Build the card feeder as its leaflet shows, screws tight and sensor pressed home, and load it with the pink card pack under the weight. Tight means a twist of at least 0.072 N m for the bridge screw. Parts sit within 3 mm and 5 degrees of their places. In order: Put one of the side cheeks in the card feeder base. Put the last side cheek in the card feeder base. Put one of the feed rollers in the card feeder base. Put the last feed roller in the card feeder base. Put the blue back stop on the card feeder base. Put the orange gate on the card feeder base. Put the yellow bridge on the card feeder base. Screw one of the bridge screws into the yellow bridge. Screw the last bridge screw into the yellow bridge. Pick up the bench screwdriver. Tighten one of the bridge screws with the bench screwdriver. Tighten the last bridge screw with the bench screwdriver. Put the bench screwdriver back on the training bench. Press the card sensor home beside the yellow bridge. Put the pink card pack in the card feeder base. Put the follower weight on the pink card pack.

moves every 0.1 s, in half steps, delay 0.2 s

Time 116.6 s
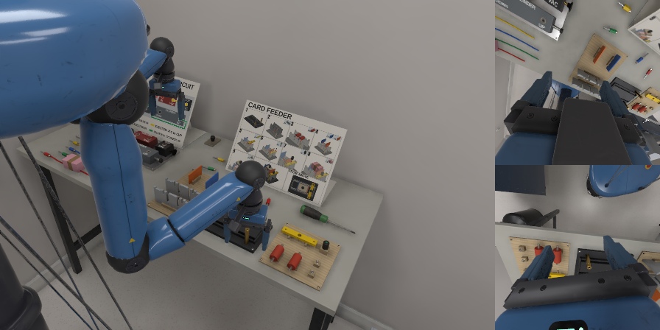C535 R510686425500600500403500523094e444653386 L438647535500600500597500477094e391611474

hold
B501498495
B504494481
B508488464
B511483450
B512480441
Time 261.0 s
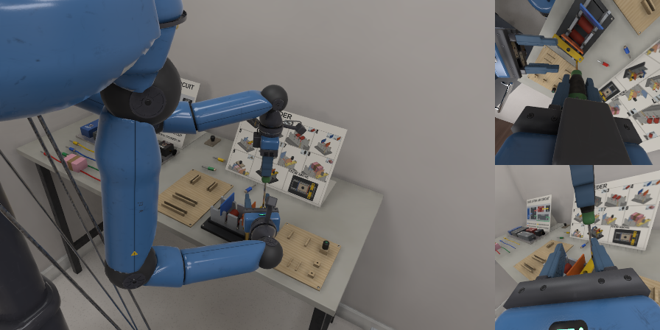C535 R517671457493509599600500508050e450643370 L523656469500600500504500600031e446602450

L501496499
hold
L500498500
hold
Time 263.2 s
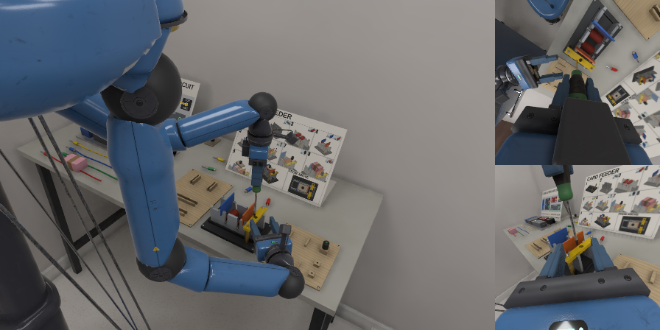C535 R520686444474508596597500526050e467644376 L514656456501600500511500599031e437616442

R497526492500496500500 L489500482
R498516496 L494500489
hold
L499500499
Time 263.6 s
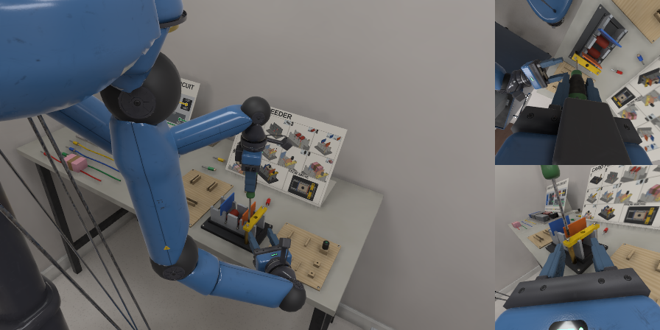C535 R519693441471508595596500530050e471644377 L511656451501600500513500599031e434618440

hold
hold
hold
hold
hold
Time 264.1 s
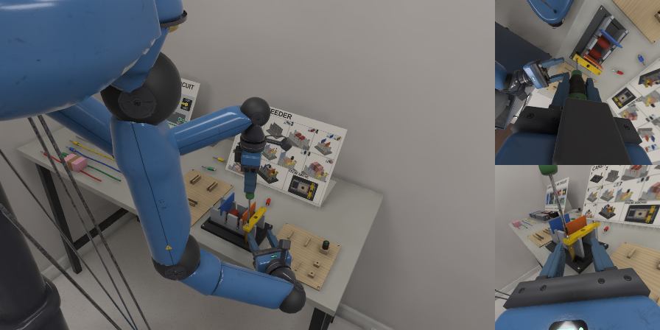C535 R519694441471508595596500530050e471644377 L511657451501600500513500599031e434618440

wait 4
L499500499
L499502499
L499504499
L499506501
L499506501
L499506499
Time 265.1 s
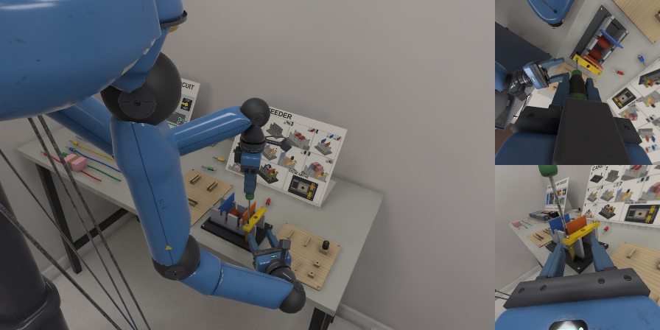C535 R519694441471508595596500530050e471644377 L510657451501600500513500599031e434619440

L499504499
L500504500
hold
hold
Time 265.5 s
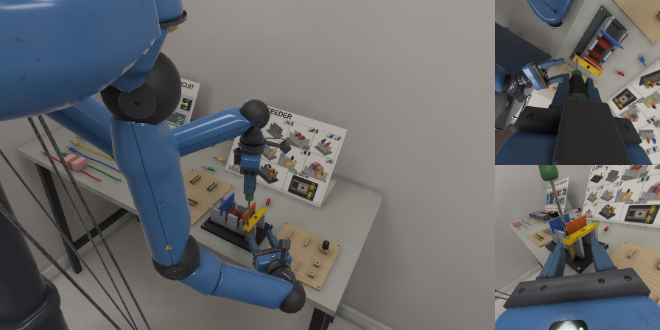C535 R519694441471508595596500530050e471644377 L510658451501600500513500599031e434619440

hold
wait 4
L500504500500520500500
L500506500500542500500
L501506501500566500500
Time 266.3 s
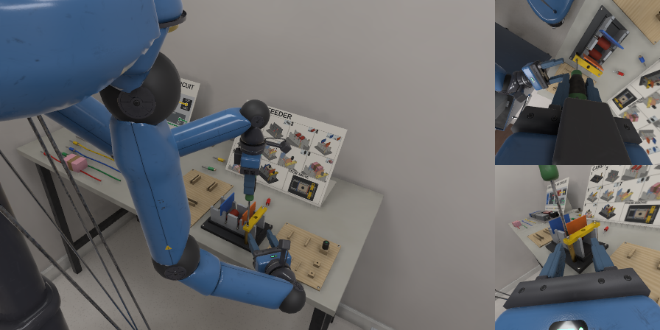C535 R519694441471508595596500530050e471644377 L510658451501600500515500599031e434619440

L501504501500584500500
L503504500500592500500
L503504500500594500500
L501504499500594500500
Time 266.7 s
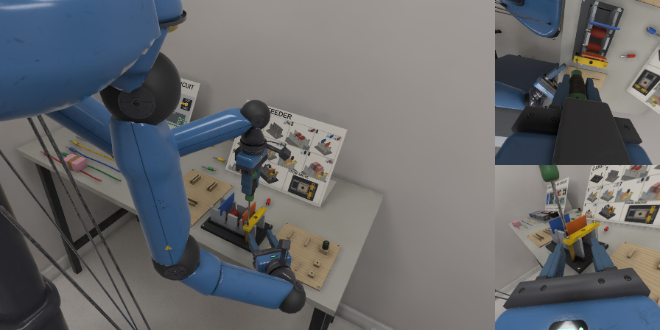C535 R519694441471508595596500530050e471644377 L511659451501600500563500578031e434618440

L501504499500594500500
L501504499500594500500
L501504499500594500500
L500504497500594500500
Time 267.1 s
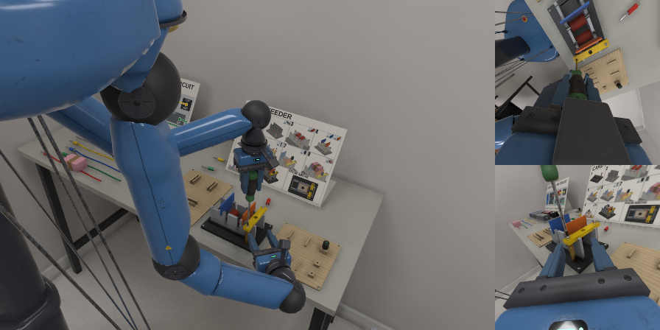C535 R519694441471508595596500530050e471644377 L511659451501600500598500517031e434618440

L500504497501594501500
L499504499501594501500
L499504499499594501500
R500500500 L499504499499594501500
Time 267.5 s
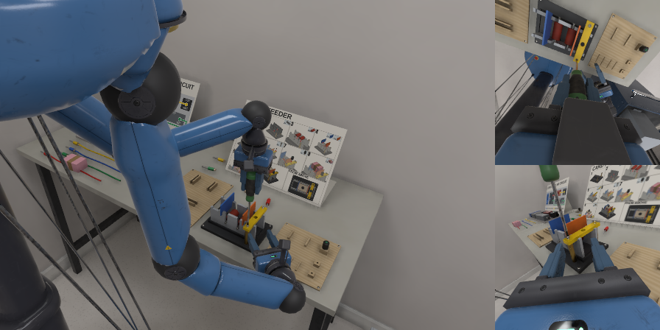C535 R519694441471508595596500530050e471644376 L512659451500600500586500449031e434618439

L497504497501594501500
L497504497501594501500
L496504499501594501500
L496504499501594501500
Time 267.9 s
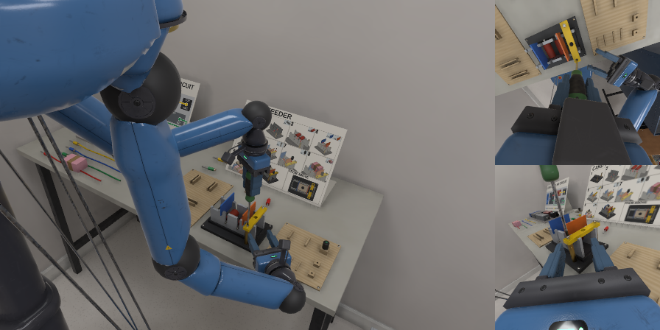C535 R519694441471508595596500530050e471644377 L512659450500600500532500405031e434618439

L497504500501594501500
L497504500501594501500
L496504502501594501500
L496504502501594501500
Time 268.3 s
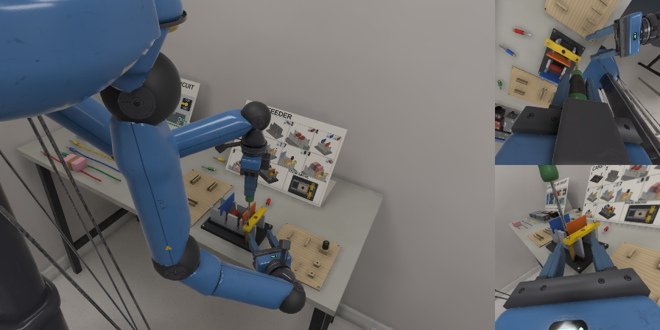C535 R519694441471508595596500530050e471644377 L512659450500600500463500407031e434619439

L496504502501594501500
L496504502501594501500
L497504503501594501500
L496504504501594501500
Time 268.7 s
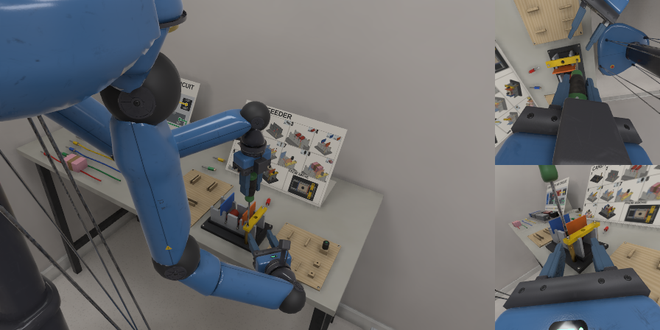C535 R519694441471508595596500530050e471644377 L511659449500600500411500454031e434619439

L496504504500594500500
L497504503501594501500
L497504503501594501500
L499504504501594501500
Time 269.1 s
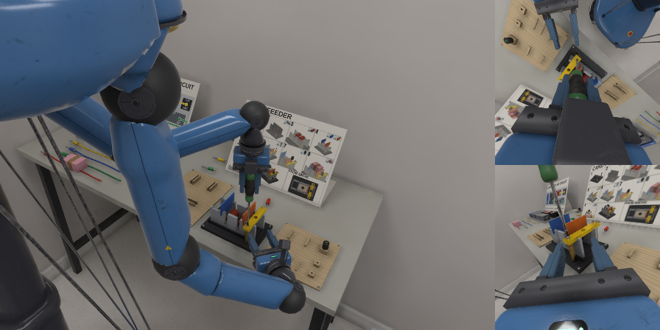C535 R519694441471508595596500530050e471644377 L510659450500600500403501523031e433619439

L499504504500590500500
L499504504500574500500
L499504501503554500500
L499504501503528500500
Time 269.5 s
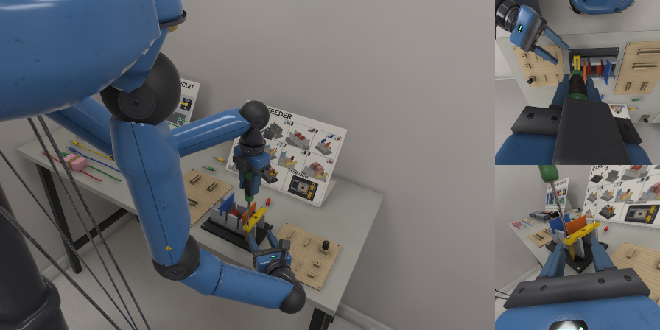C535 R519694441471508595596500530050e471644377 L510659450500600500439501579031e433619440

hold
L500504503500502500500
hold
hold
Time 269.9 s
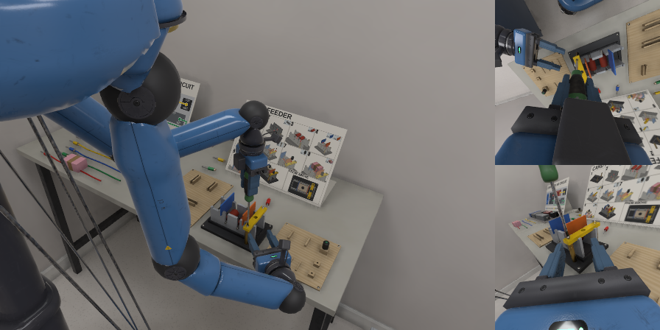C535 R519694441471508595596500530050e471644377 L510659450501600500454500589031e433619440

hold
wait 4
L499500501
L499494501
L499492501
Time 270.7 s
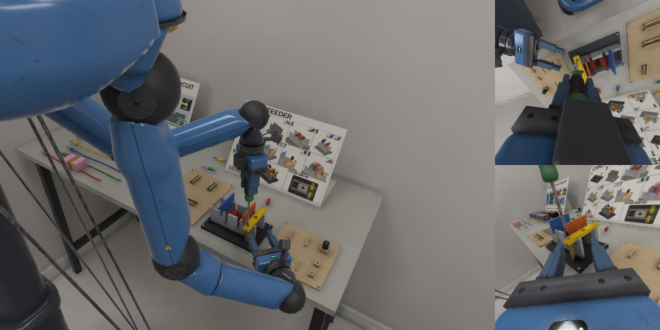C535 R519694441471508595596500530050e471644377 L510659450501600500454501589031e433619440

L500492500501496501500
L500494500501478501500
L500496497500454500500
L500500497500428500500
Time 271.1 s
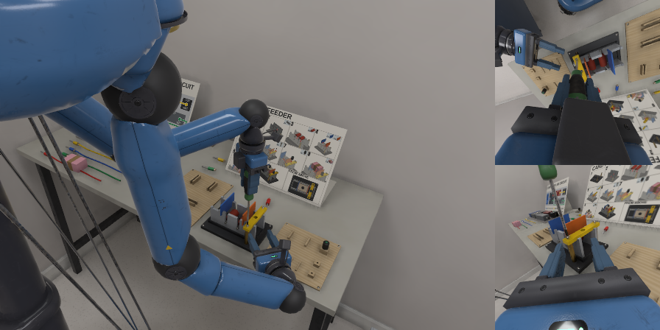C535 R520694441471508595596500530050e471644377 L510658451500600500451500587031e434619439

L500500497500406500500
L500498497500398500500
L500500497500396500500
L501500499500396500500
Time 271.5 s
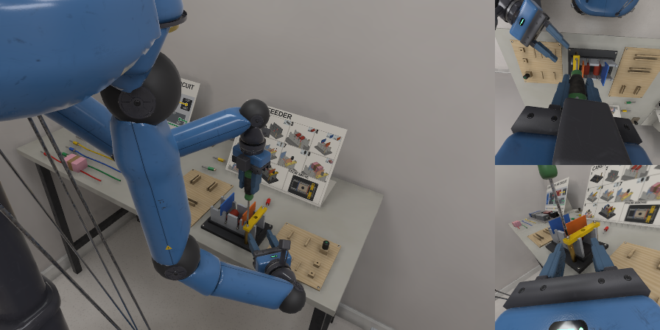C535 R519694441471508595596500530050e471644376 L510658450500600500411500545030e434619439

L501498499500396500500
L503498497500396500500
L503500497500396500500
L501500499500396500500
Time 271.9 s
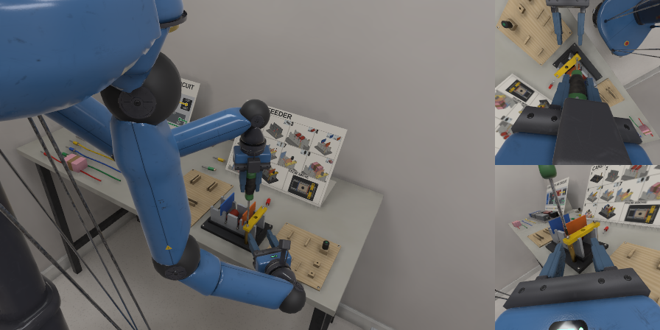C535 R519694441471508595596500530050e471644377 L511658450500600500405500468030e434619439

L501498499500396500500
L501498501500394500500
L501500501500394500500
L501500501500396500500
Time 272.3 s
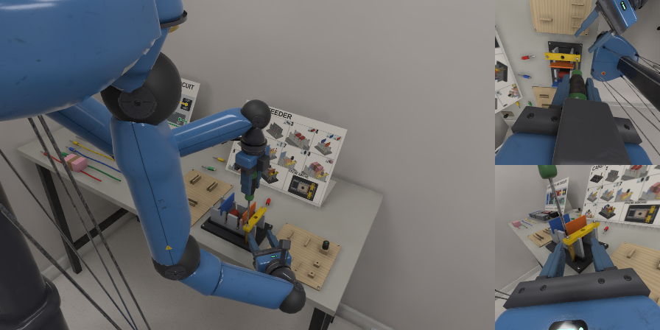C535 R519694441471508595596500530050e471644377 L511658450500600500457500410030e434618439

L501498501500396500500
L501498501500396500500
L500498503500396500500
L500498503500396500500
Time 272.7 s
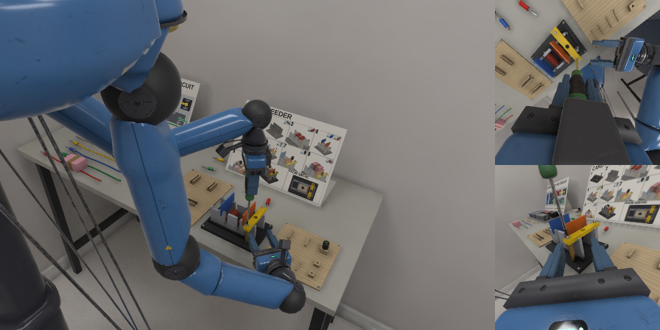C535 R519694441471508595596500530050e471644377 L512658450499600500534500406030e435618439

L500500503500394500500
L499500501500394500500
L499498501500396500500
L497498503501396499500
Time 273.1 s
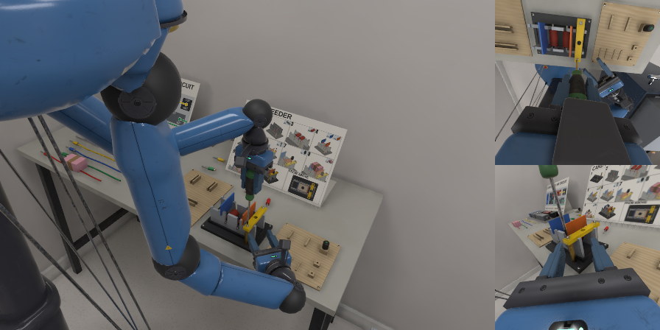C535 R519694441471508595596500530050e471644377 L512658451499600500591500459030e435618440

L497498503501400499500
L497500500500418500500
L497500500500440500500
L500502500500468500500
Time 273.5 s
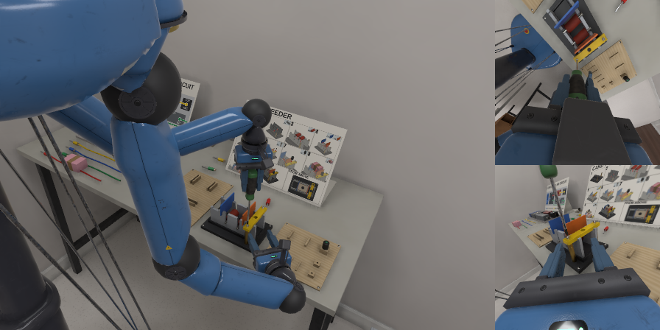C535 R519694441471508595596500530050e471644377 L511658451500600500594500533030e435618440

L500506500500490500500
L500506500
L500506500500504500500
L500506500500522500500
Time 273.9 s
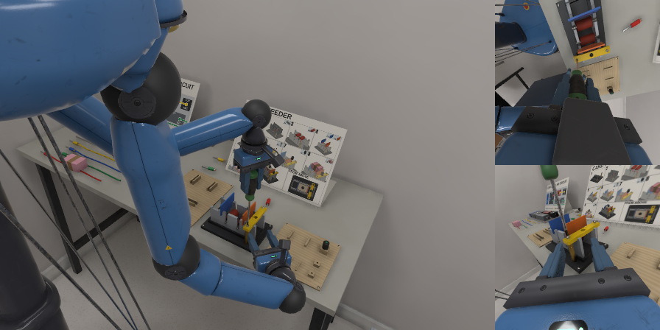C535 R519694441471508595596500530050e471644377 L511659451500600500585500552030e434618440

L500504500500546500500
L500504500500574500500
L501504499500594500500
L500504497500604500500
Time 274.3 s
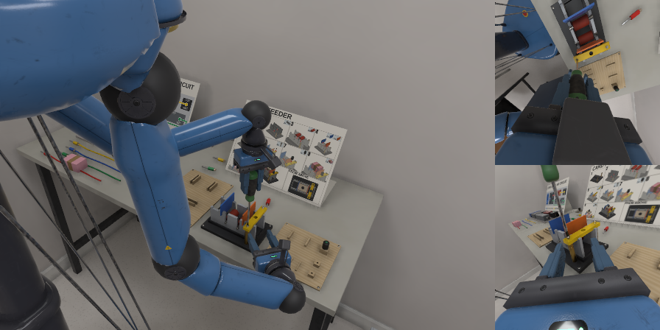C535 R519694441471508595596500530050e471644377 L511659451500600499595500530030e434618440

L500504497500606500500
L500504497500606500500
L500504497500608500500
L498504496501606501500
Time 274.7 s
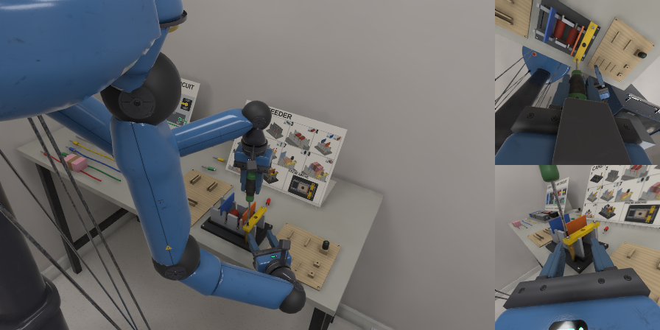C535 R519694441471508595596500530050e472644377 L512659451500600499589500455030e435618439

L497504497501606501500
L497504497500606500500
L496504499500606500500
L496504499501608501500
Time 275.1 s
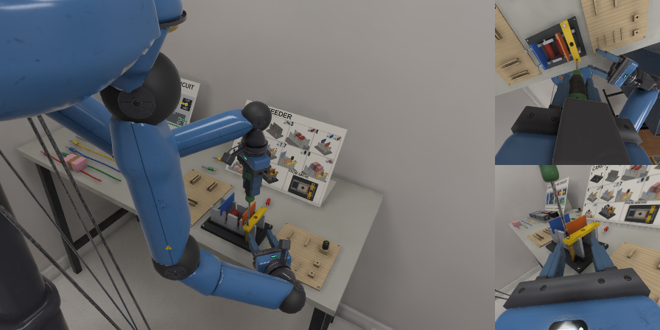C535 R519694441471508595596500530050e471644377 L512659450500600500530500405030e434618439

L497504500501608501500
L497504500501606501500
L497504500501606501500
L496504502501606501500
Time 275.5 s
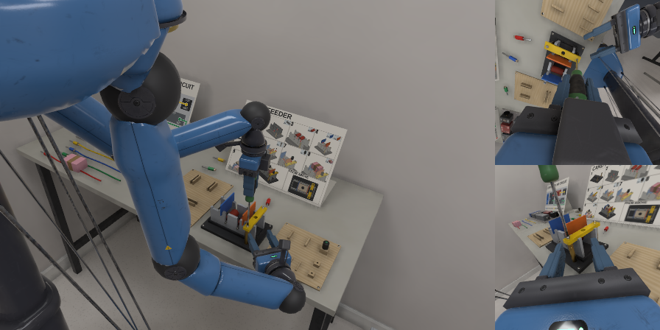C535 R519694441471508595596500530050e471644377 L512659450500600500452500412030e434619439

L496504502501606501500
L496504502501606501500
L496504502501606501500
L497504503501606501500
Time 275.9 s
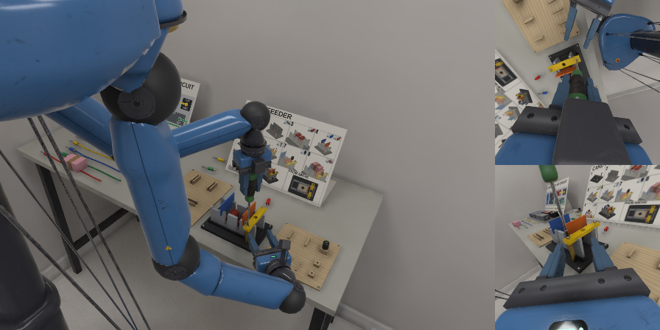C535 R519694441471508595596500530050e471644377 L511659449500600500404500472030e434619439

L497504503500606500500
L499504504500608500500
L499504504501602499500
L499504504503584500500
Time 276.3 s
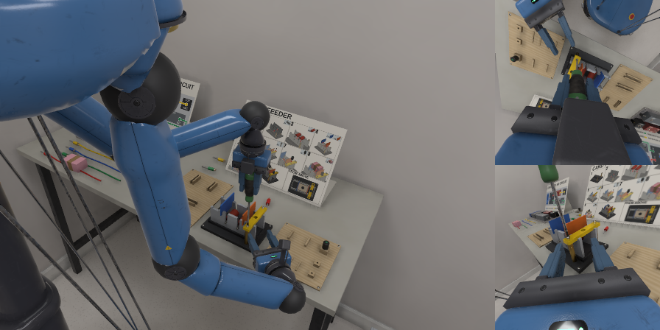C535 R519694441471508595596500530050e471644377 L510659450500600500413500549030e434619439

L500504503503560500500
L500504503501534501500
hold
hold
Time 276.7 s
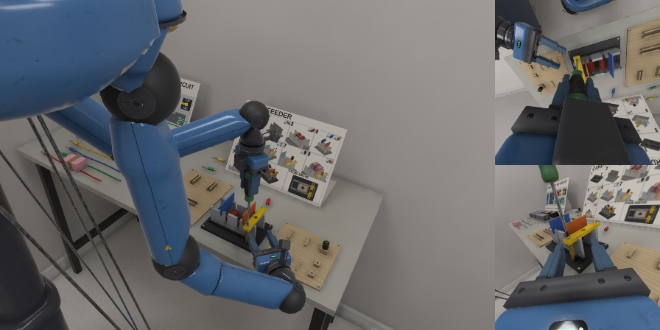C535 R519694441471508595596500530050e471644377 L510659450501600500452500588030e434619440

hold
L499498501
L499494501
L499492501
L499492501501496501500
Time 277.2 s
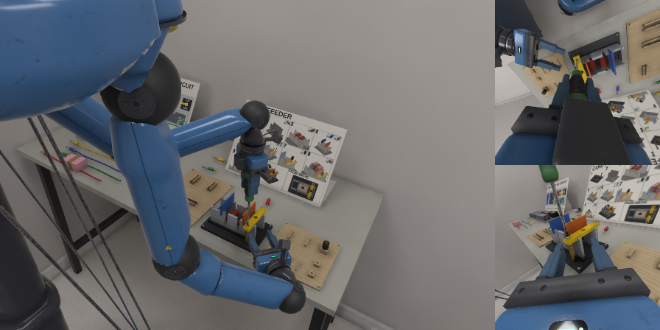C535 R519694441471508595596500530050e471644377 L510659450500600500454501589030e434619440

L499496499500478500500
L500498497500456500500
L500500497500428500500
L500500497501406499500
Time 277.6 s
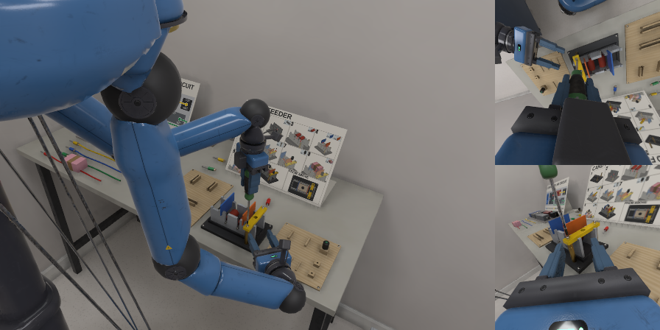C535 R519694441471508595596500530050e471644377 L510658450500600500444500583030e434619439

L500500497500398500500
L500498497500396500500
L501498499500396500500
L500500497500396500500
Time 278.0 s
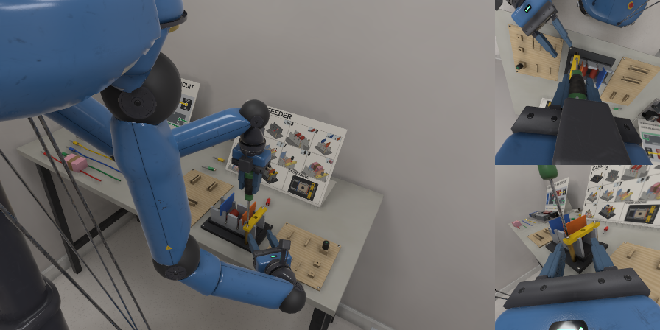C535 R519694441471508595596500530050e471644377 L510658450500600500404500526030e434619439

L501498499500396500500
L501498499500396500500
L501498499500394500500
L501500499500394500500
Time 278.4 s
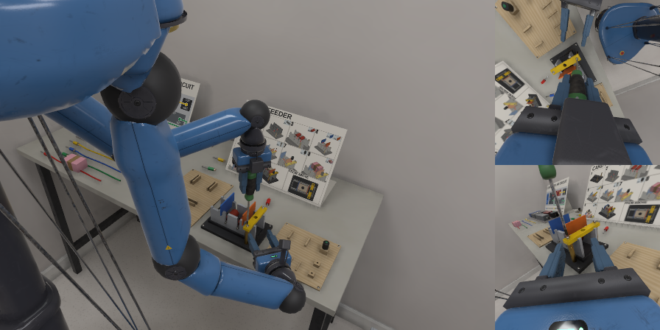C535 R519694441471508595596500530050e471644377 L511658450500600500413500450030e434619439

L503500500500396500500
L503498500500396500500
L501498501500396500500
L501498501500396500500
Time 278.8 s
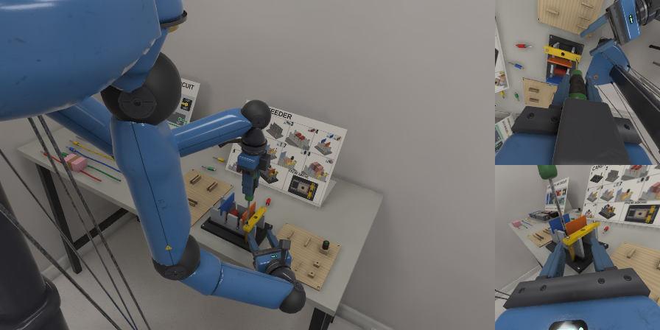C535 R519694441471508595596500530050e471644377 L512658450499600500476500403030e435618439

L500498503500396500500
L500498503500396500500
L500500503500396500500
L500500503500396500500
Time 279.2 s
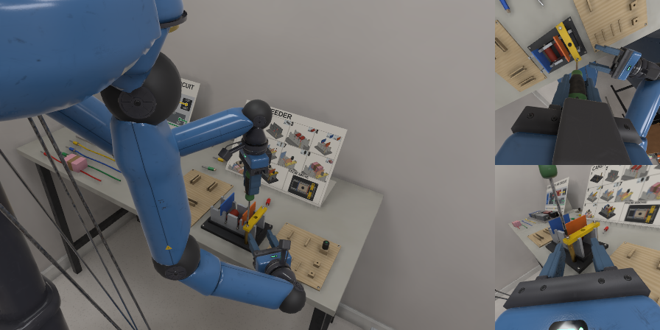C535 R519694441471508595596500530050e471644377 L512658450499600500552500415030e435618439

L500498503500394500500
L499498501501396499500
L497498503501396499500
L496500502500398500500
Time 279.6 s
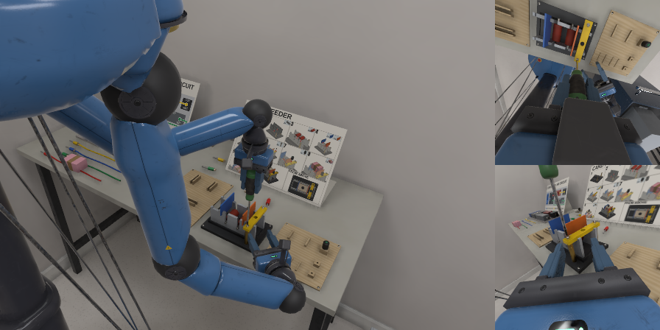C535 R519694441471508595596500530050e471644377 L512658451500600499598500478030e435618440

L497500500500418500500
L497500500500442500500
L500502500500468500500
L500506500
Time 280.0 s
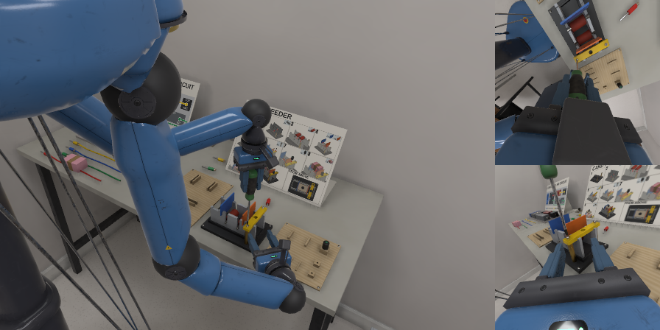C535 R519694441471508595596500530050e471644377 L511658451500600500590500544030e434618440

L500506500
L499506501500504500500
L499506501500522500500
L500506500501546499500
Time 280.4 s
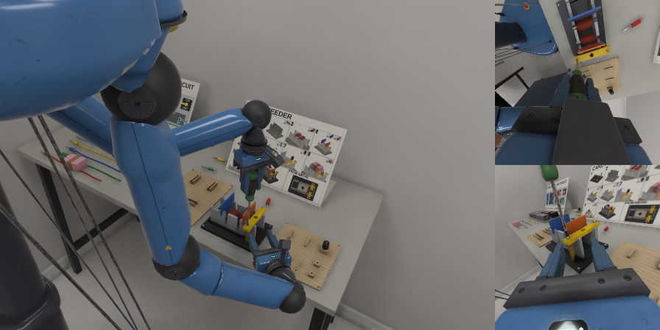C535 R519694441471508595596500530050e471644377 L511659451500600499586500552030e434618440

L501504499501572501500
L503504500501594501500
L501504499500604500500
L500504500500606500500
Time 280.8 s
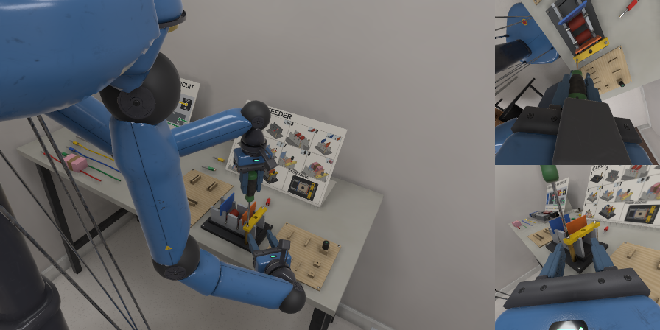C535 R519694441471508595596500530050e471644377 L511659451500600500599500513030e435618440

L499504499500606500500
L499504499500606500500
L500504497501606501500
L498504496501606501500
